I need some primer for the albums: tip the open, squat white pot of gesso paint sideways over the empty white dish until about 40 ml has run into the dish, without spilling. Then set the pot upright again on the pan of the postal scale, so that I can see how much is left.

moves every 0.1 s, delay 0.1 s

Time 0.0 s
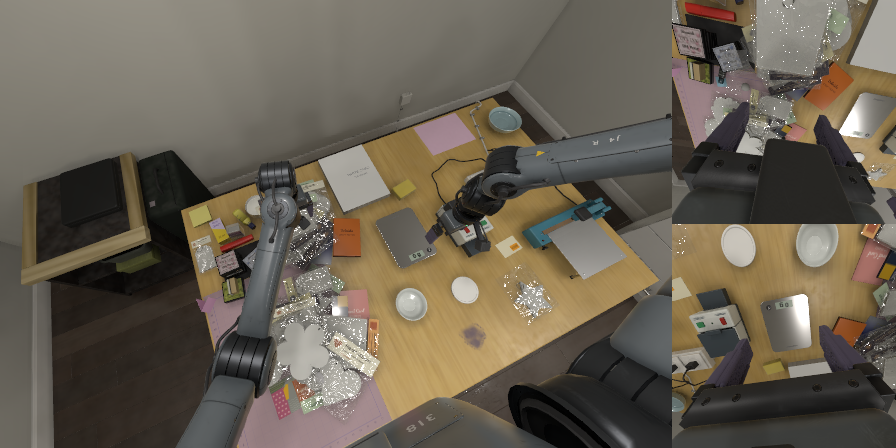C568 R580678318500600500409500458094e622549300 L471675326500600500591500542094e463632237

hold
B500500502
B501500507
B503500515
B505501523
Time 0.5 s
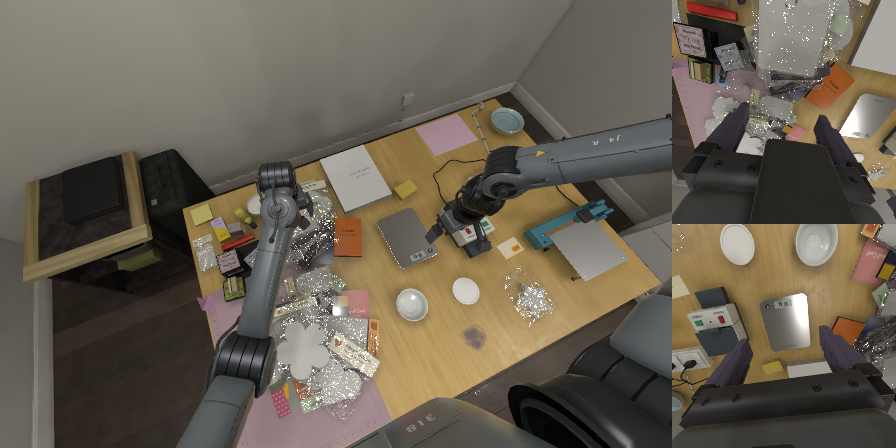C568 R578678319500600500410500457094e621549301 L469675325500600500590500543094e462632237

B506501530
B507501537
B508501543
B509501549
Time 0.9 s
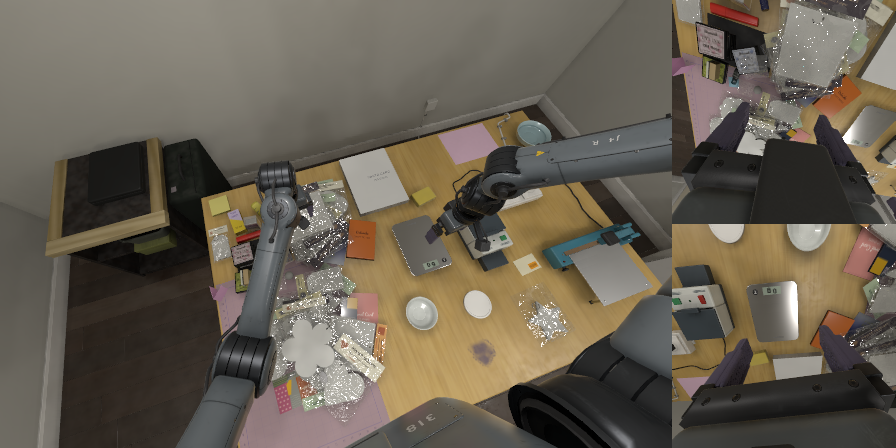C567 R575679323500600500410500457094e618550305 L466676329500600500590500543094e460633240

B511501555
B512502561
B512502566
B513502570
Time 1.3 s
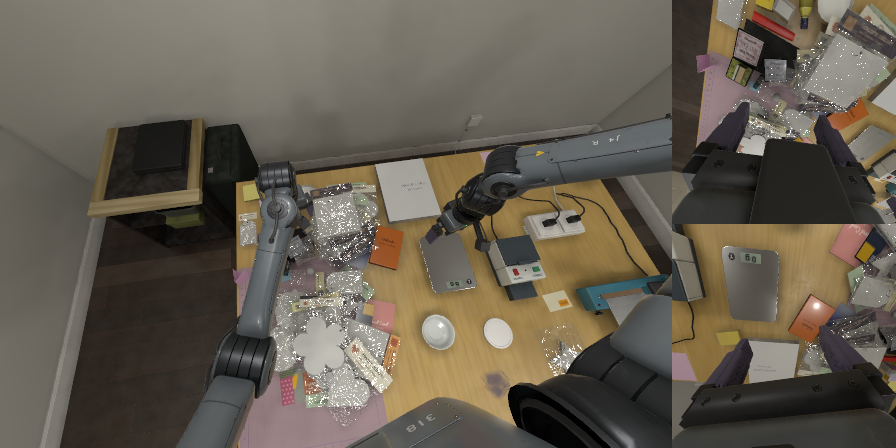C567 R569676321500600500410500456094e611548303 L459673325500600500590500544094e454630236

B514502574
B515502577
B515502579
B515503581
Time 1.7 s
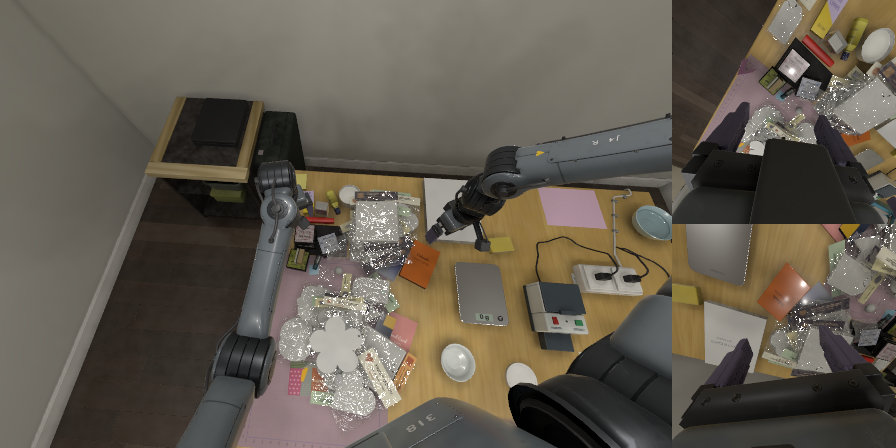C567 R570676325500600500411500454094e613547309 L460673327500600500589500546094e457630238

B515503582
B516503583
B516502582
B515502581
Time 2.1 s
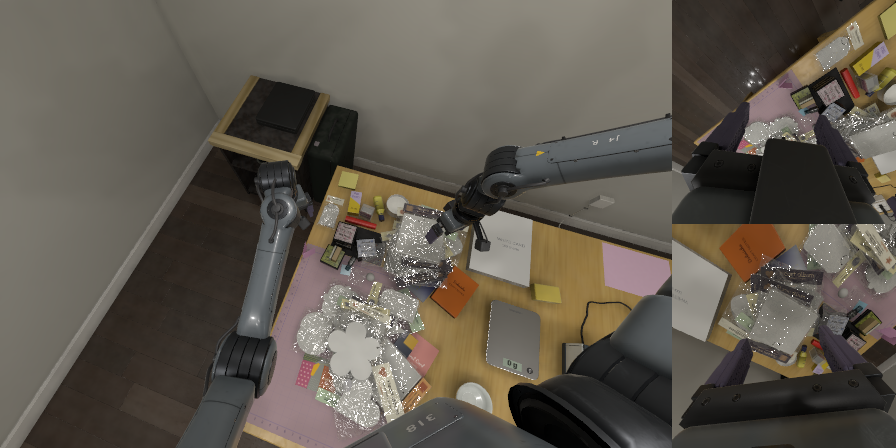C567 R570677319500600500412500453094e614549303 L461675321500600500589500546094e458632232

B515503580
B515503578
B514502574
B513502571
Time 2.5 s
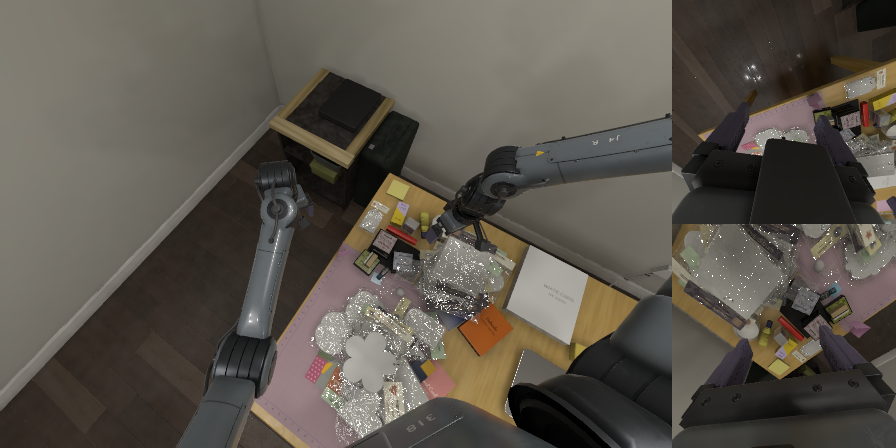C567 R571677322500600500411500454094e614549305 L461675324500600500589500546094e458632235

B512503567
B510504562
B509505557
B509504551
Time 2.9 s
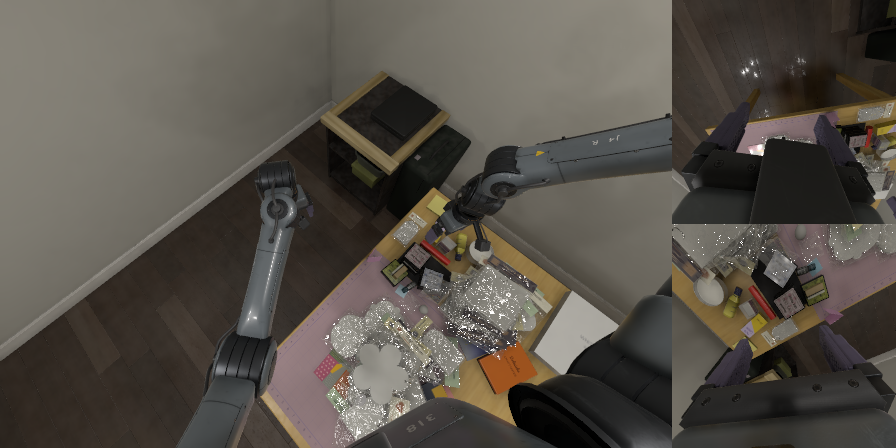C567 R572677320500600500411500455094e615548303 L463674324500600500590500545094e458631235

B508503545
B507502538
B506501532
B505501525
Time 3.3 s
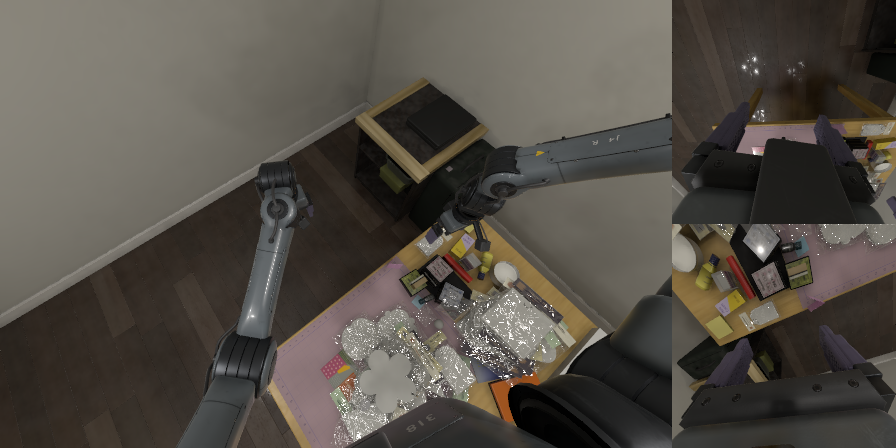C568 R571676317500600500410500456094e614548300 L462674323500600500590500543094e456631234

B503501517
B501500509
hold
hold
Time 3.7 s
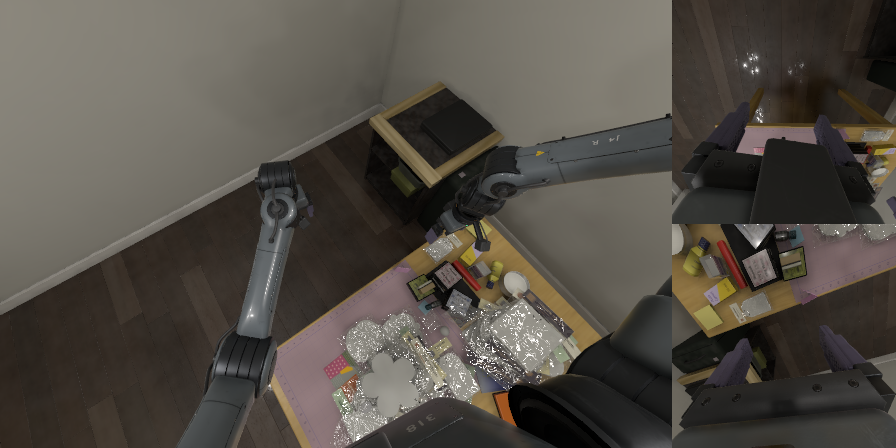C566 R579677321500600500408500460094e621548301 L470674331500600500592500540094e460631242

hold
hold
R503501501500499500460
R508503501500497500460
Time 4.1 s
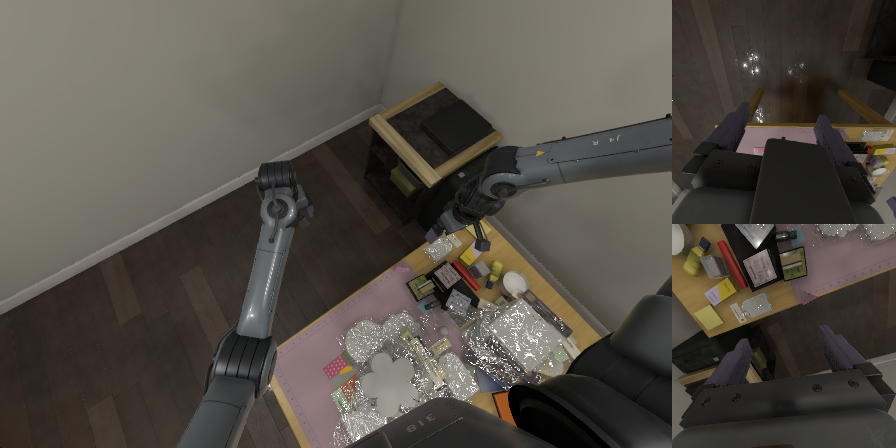C566 R579677321500600500409500460094e621548301 L470674331500600500592500540094e460631242

R515505502500494500460
R521507504500492500500
R529510505500489500460
R536512505500487500460
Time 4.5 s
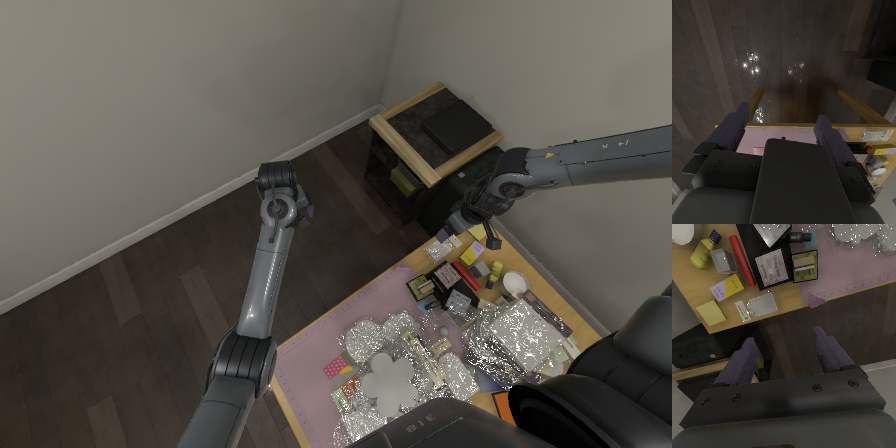C566 R589680322500600500414500449063e625550298 L470674331500600500592500540094e460631242

R541513502500485500465
R545515499500484500500e513504488
R546515495500483500500e511503489
R546514491501484500500e510501489
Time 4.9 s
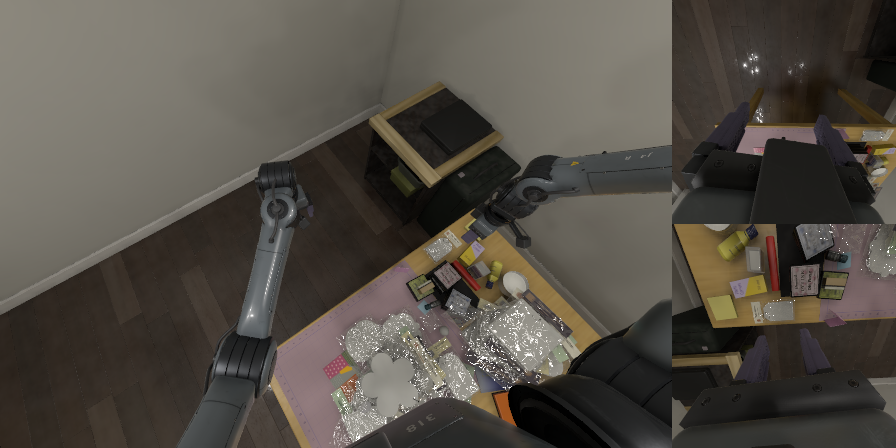C566 R608686322500600500429500430030e631552292 L470674331500600500592500540094e460631242

R546514486501484500500e508499490
R546514483500484500500e506501493
R546514483500485500500e504503496
R546514484500485499500
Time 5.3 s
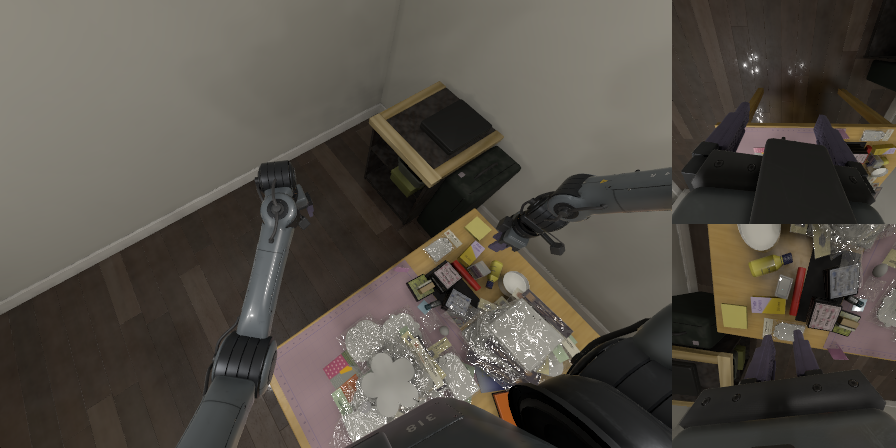C566 R628692315499600500448500415028e634552289 L470674331500600500592500540094e460631242

R547514485500484499500
R548515486500483500500
R546516489501484500500
R543518491501485500500e514523484
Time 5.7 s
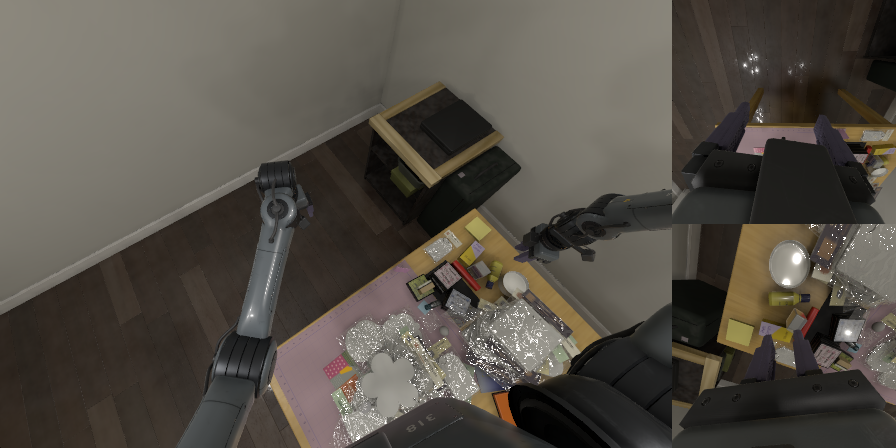C566 R649699309500600500470500404028e637558286 L470674331500600500592500540094e460631242

R537521494500487500500e519530477
R530524495500490499500e520538468
R522528497501493499500
R515531498501495500500
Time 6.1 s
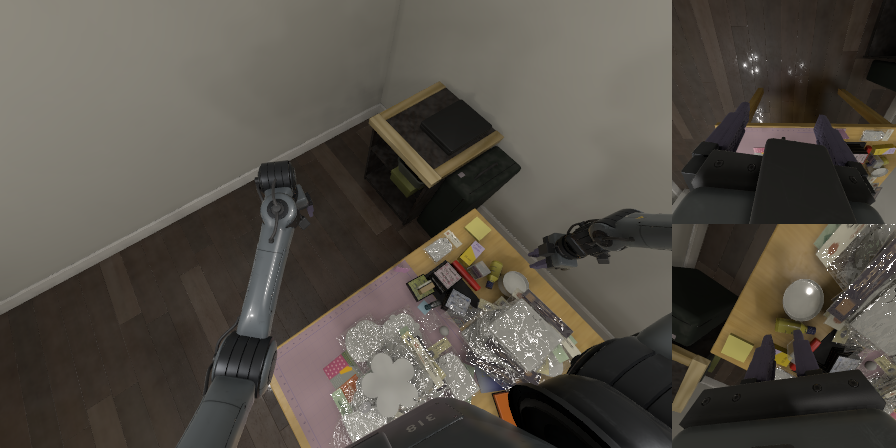C566 R662710307500600501486501401028e645574272 L470674331500600500592500540094e460631242

R508533497500497500500
R501532499
R498527501
R499521501
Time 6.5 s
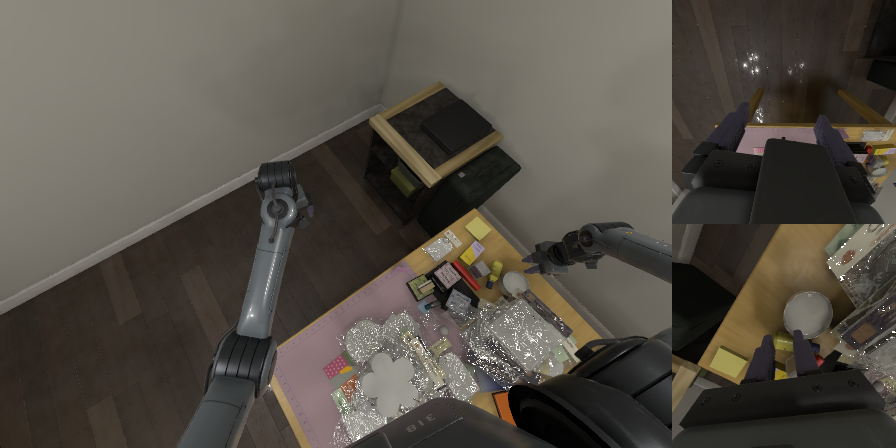C566 R664723306499600500489500401028e644594264 L470674331500600500592500540094e460631242

R500514500
R500508500
hold
hold
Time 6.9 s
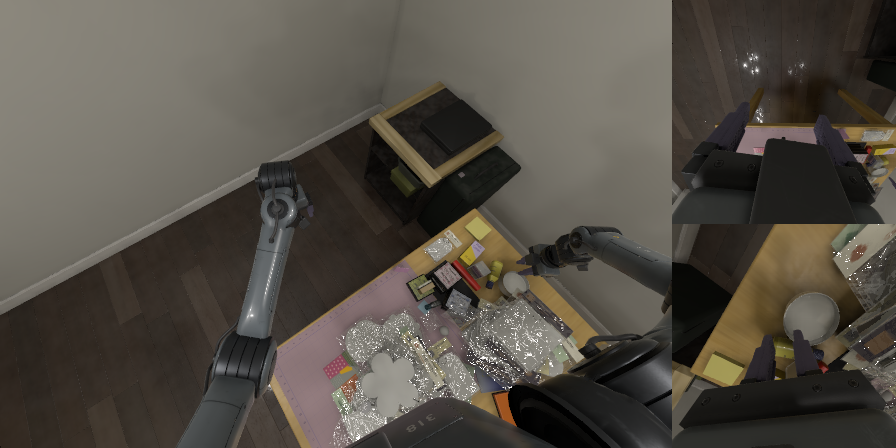C566 R664727306500600500489500401028e642599263 L470674331500600500592500540094e460631242

R501500500
hold
hold
R500503500
R501507500499500500500
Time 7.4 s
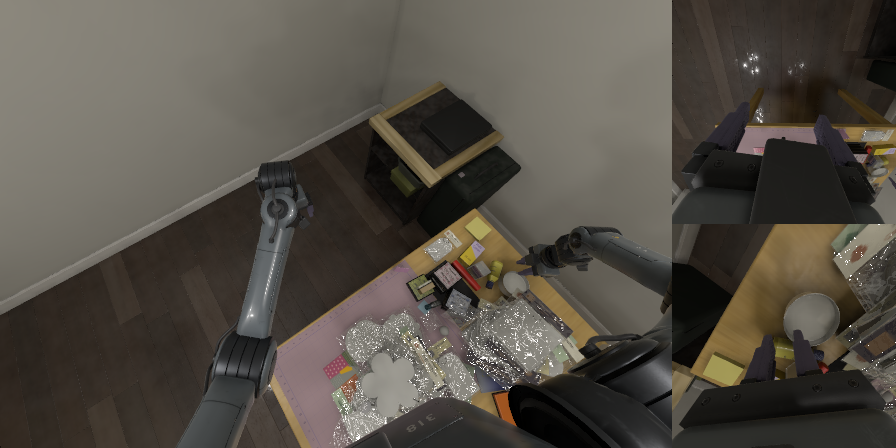C566 R664728306500600501489501401028e642600263 L470674331500600500592500540094e460631242

R501513499
R501517499
R501518499
R500517500
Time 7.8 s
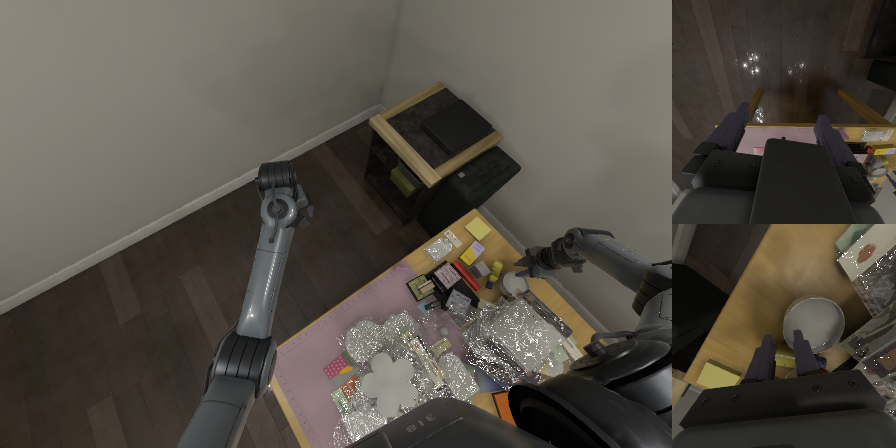C566 R665735306500600500489500401028e636608265 L470674331500600500592500540094e460631242

R500515500
R500513500
R500509500
R500505500
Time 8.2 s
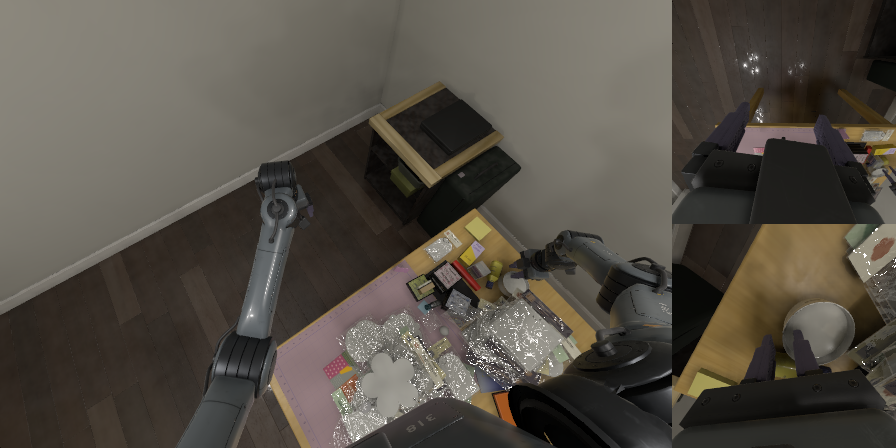C566 R664740306500600500489500401028e630615269 L470674331500600500592500540094e460631242

R501502500
hold
hold
R499500500500500500472
hold
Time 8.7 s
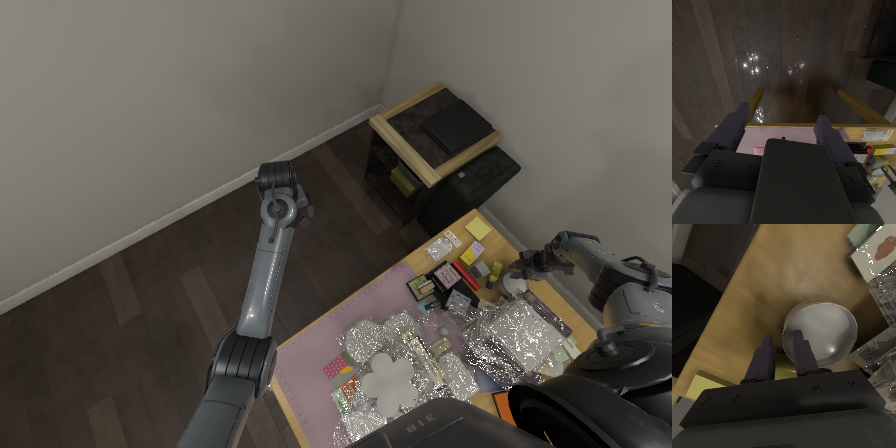C566 R665741306500600500489500401028e630615269 L470674331500600500592500540094e460631242

hold
hold
hold
hold
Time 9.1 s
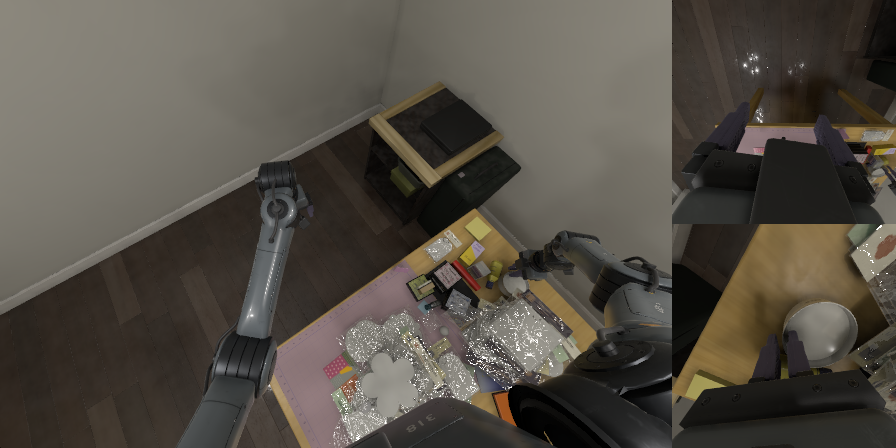C566 R664741306500600500489500401006e630615269 L470674331500600500592500540094e460631242

hold
R500501501
hold
hold
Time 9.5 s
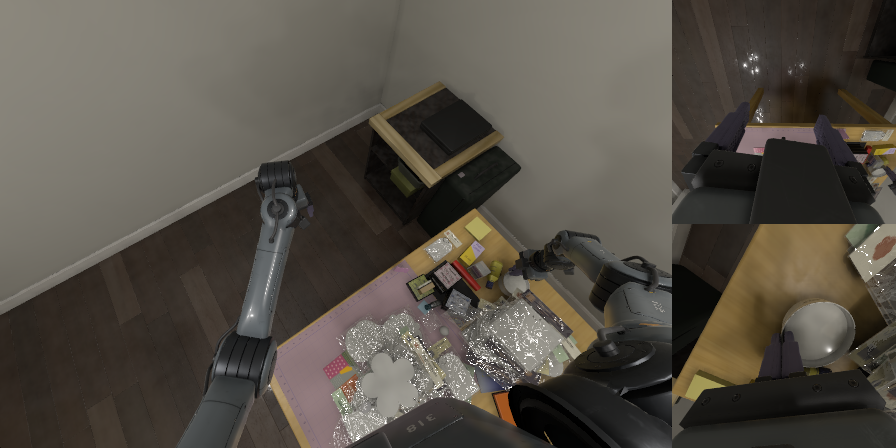C566 R665740306500600499489499401006e629615269 L470674331500600500592500540094e460631242

R501500501
R502498502
R503494504
R504489505
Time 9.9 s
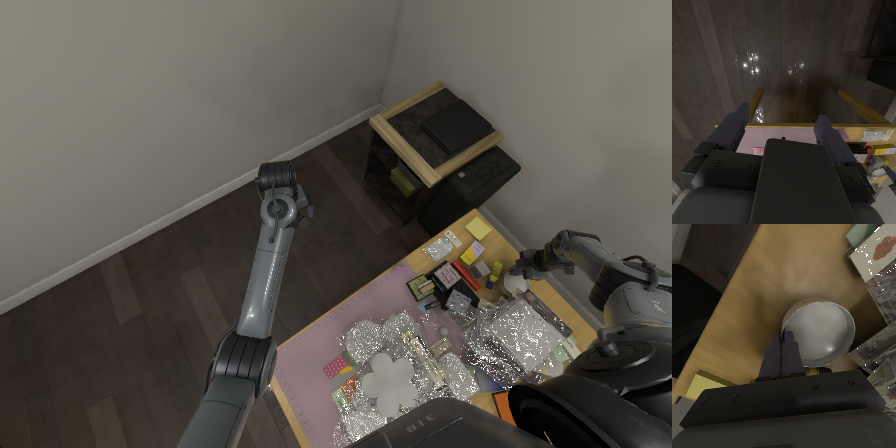C566 R665740306500600500489500401006e630614269 L470674331500600500592500540094e460631242

R507484507
R508479508501500500500
R508476510
R509473509
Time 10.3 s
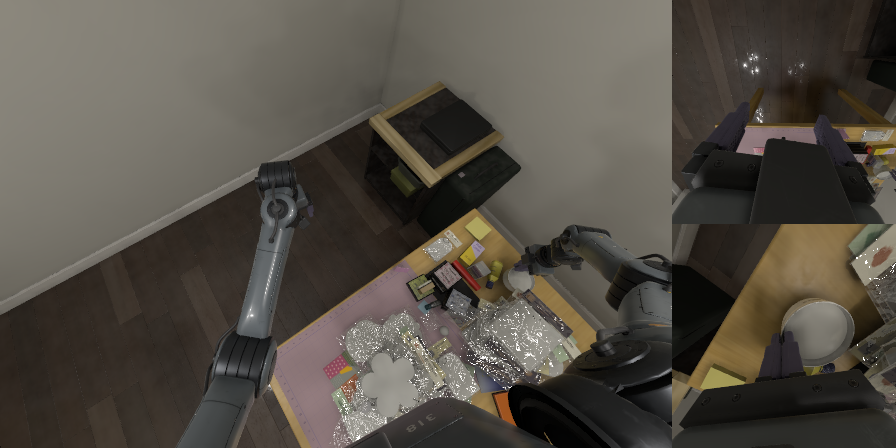C566 R667733309500600501489501401006e636607268 L470674331500600500592500540094e460631242

R507468509
R506464506
R505460503
R502458503
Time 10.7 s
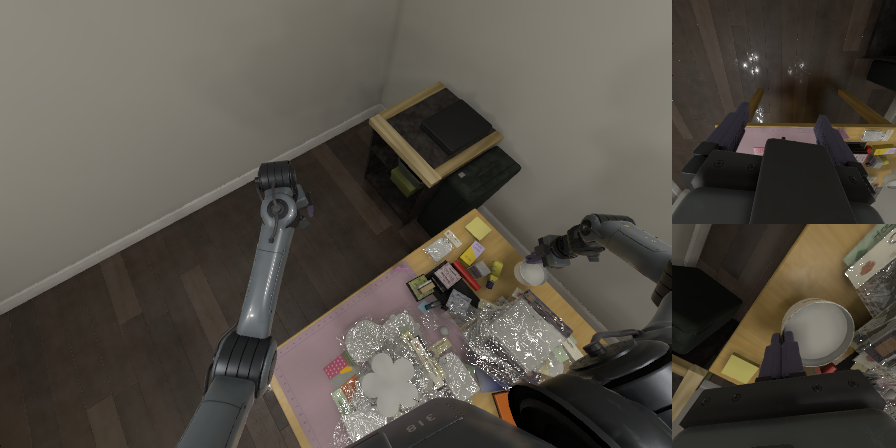C566 R671718313500600501489501401006e644592266 L470674331500600500592500540094e460631242

R501462502e508445514
R500469501
R499479500499500500500
R499487499
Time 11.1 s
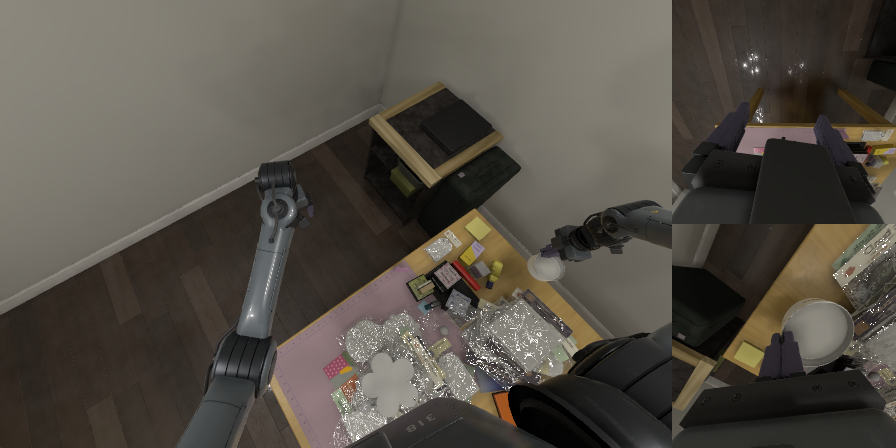C566 R671703313500600501489501401006e645571274 L470674331500600500592500540094e460631242

R499493500
hold
hold
R501500500
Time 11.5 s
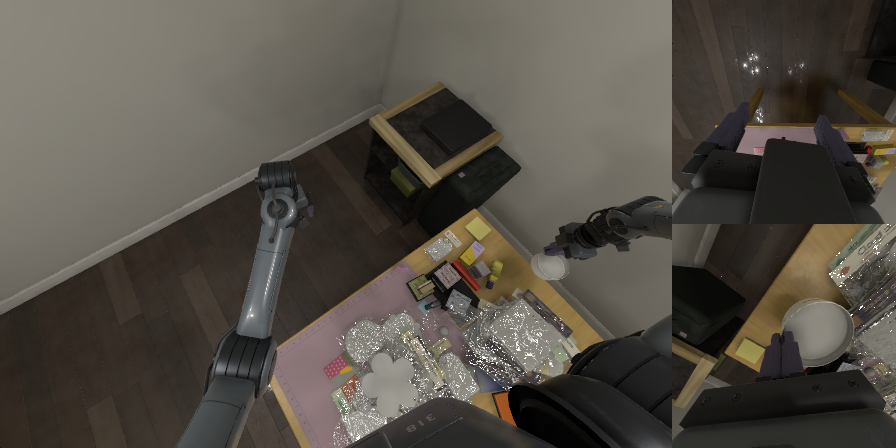C566 R671701313500600501489501401006e644568277 L470674331500600500592500540094e460631242

hold
hold
B496502500
B490504500
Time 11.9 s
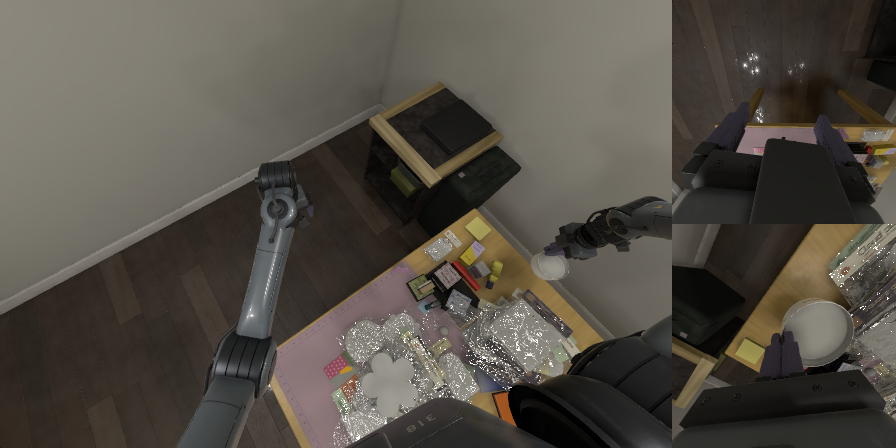C566 R671701313500600501489501401006e644569276 L470674331500600500592500540094e460631242

B484507500
B477511501
B471514501
B465516501
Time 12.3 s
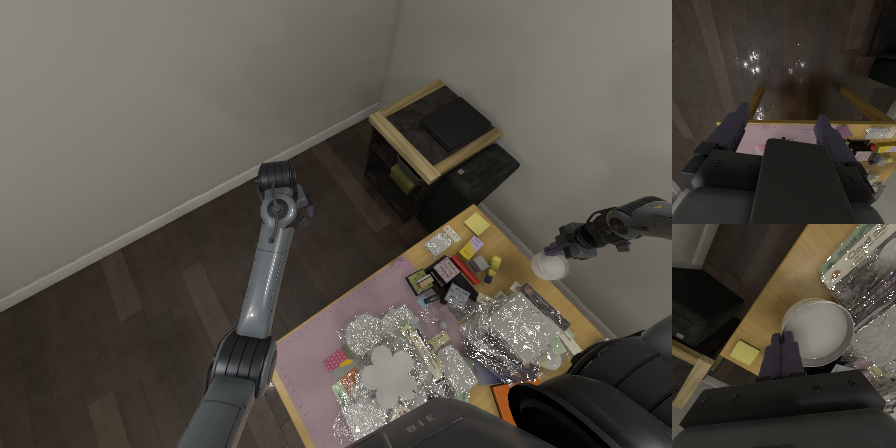C567 R671705303500600501489501401006e644572264 L470677320500600500592500540094e461634229

B459518501
B454521502
B449523502
B446525502
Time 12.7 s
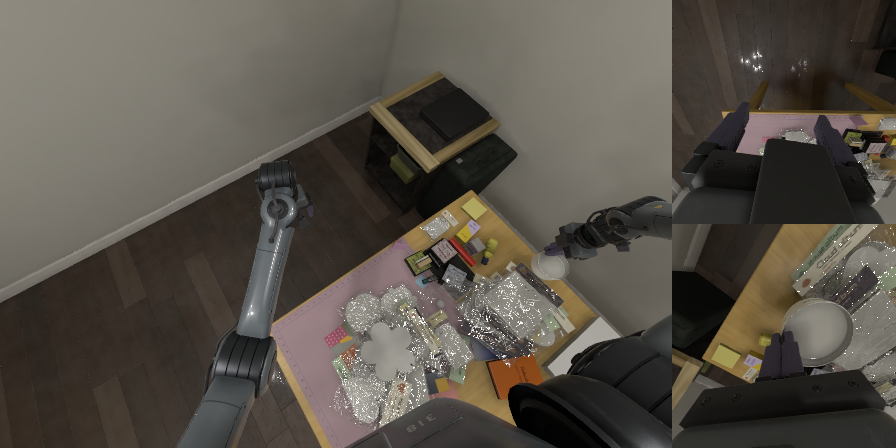C567 R670703308500600501491501400006e644571267 L469676321500600500591500542094e461632229

B443526501
R500499500 B440528501
B437529502
B436529502
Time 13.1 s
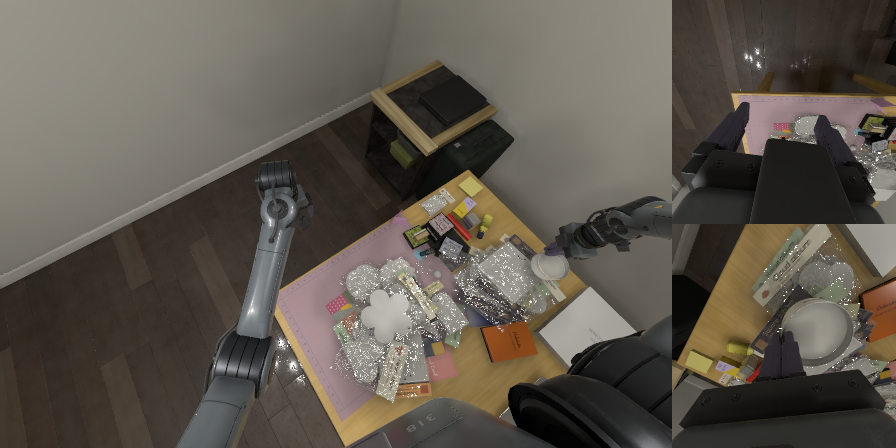C568 R668702302500600501489501401006e641570261 L467675319500600500592500540094e457632226

B436529502
B436529502
B436529502
B438528502
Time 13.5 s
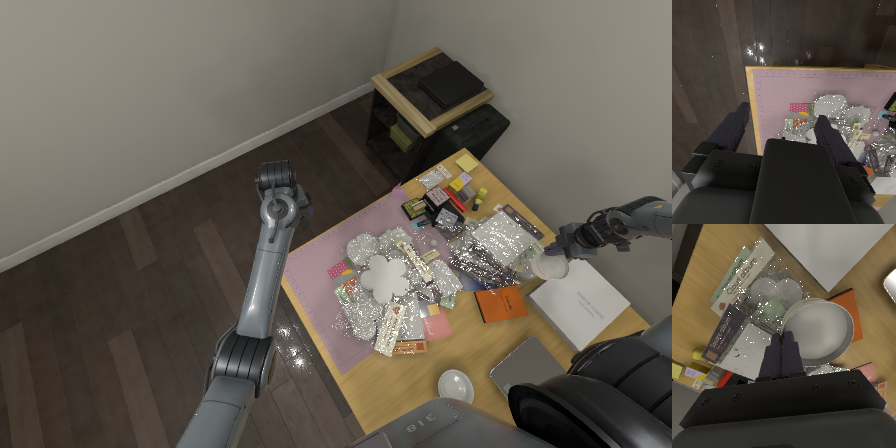C567 R666700303500600501489501401006e639568262 L465673319500600500592500540094e456630227

B440527502
B443526502
B446525502
B451523501
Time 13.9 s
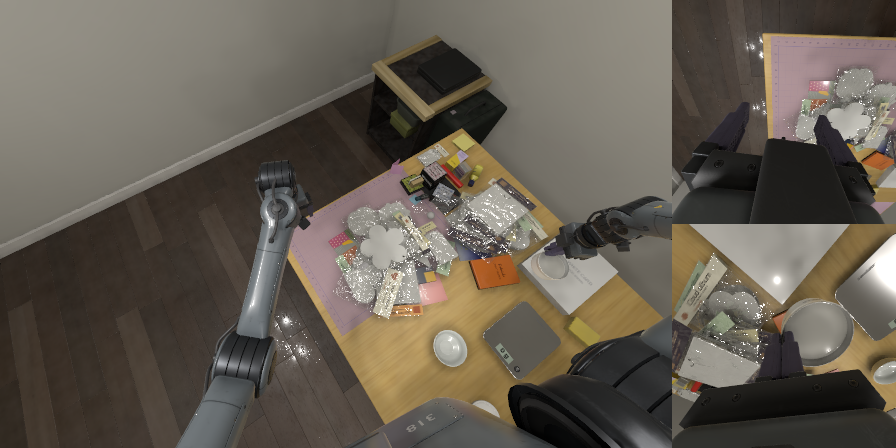C568 R666701303500600501491501400006e639569263 L464674317500600500591500541094e456631226

B455521501
B460518501
B466515501
B472513501
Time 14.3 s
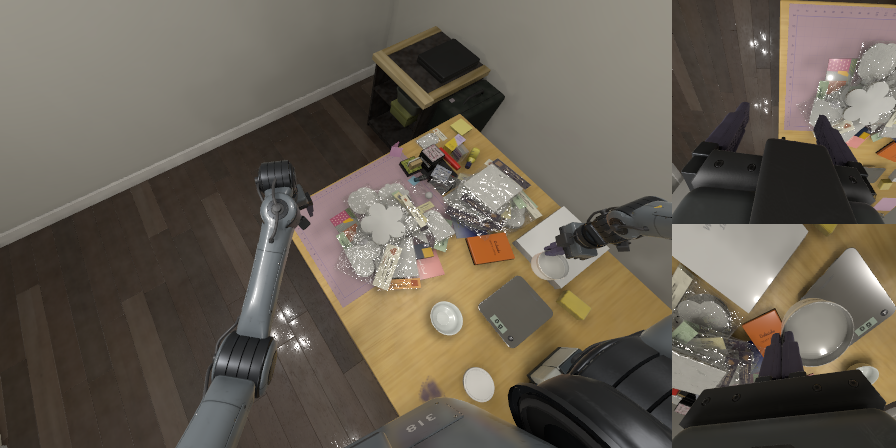C568 R669704304500600501490501401006e642571266 L468676320500600500591500540094e459633230

B478510501
B485507501
B492504500
hold
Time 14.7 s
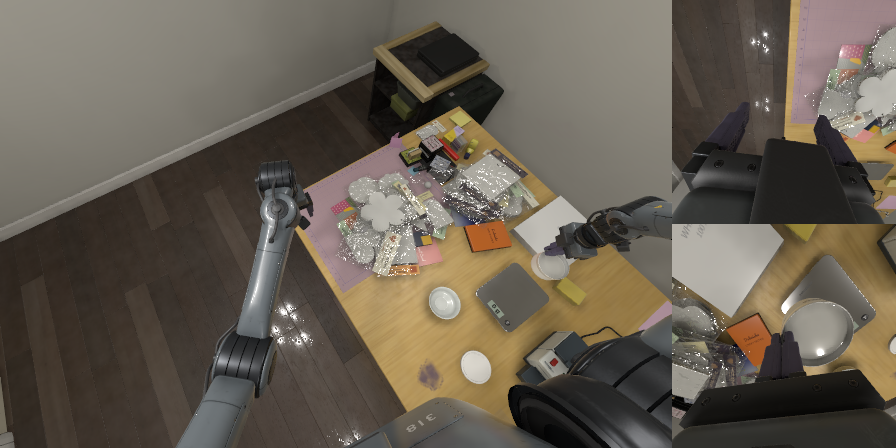C567 R671701311500600501489501401006e644569274 L470674327500600500592500540094e461631239

hold
hold
hold
hold
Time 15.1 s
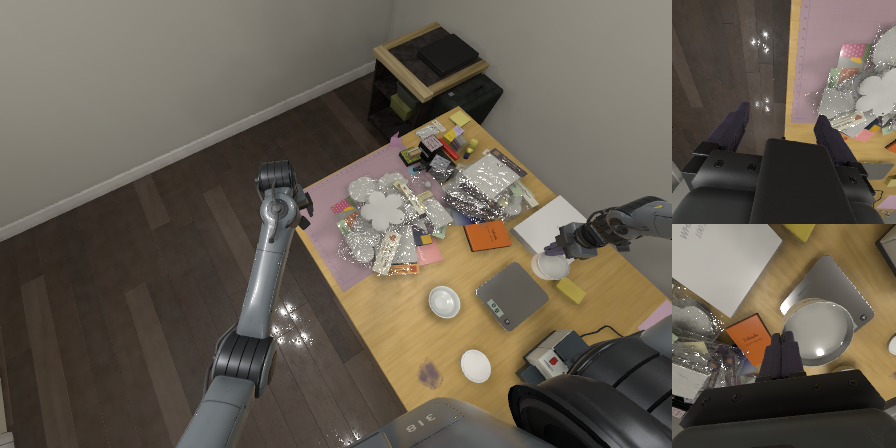C567 R670699310500600501489501401006e643566273 L469671326500600500592500540094e460628238

R497499500
R493499499
R487499498
R481500497
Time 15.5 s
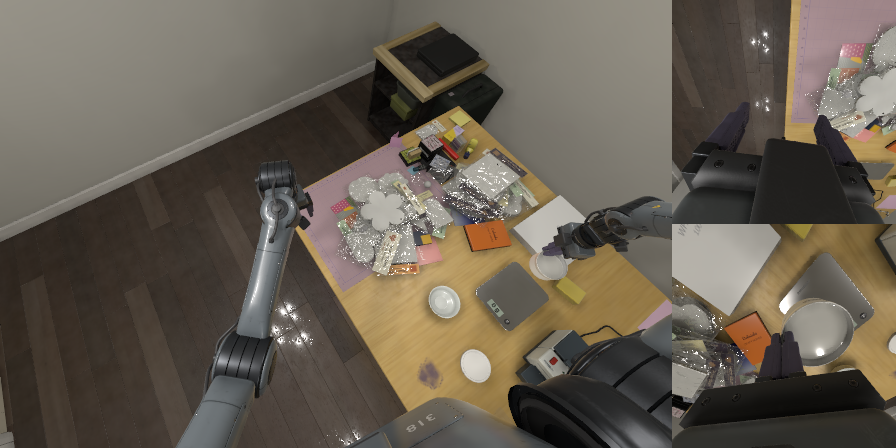C567 R667698309501600501489501401006e642564274 L469671326500600500592500540094e460628238

R474501497499500501500
R468503497498499501500
R461505499
R456507500
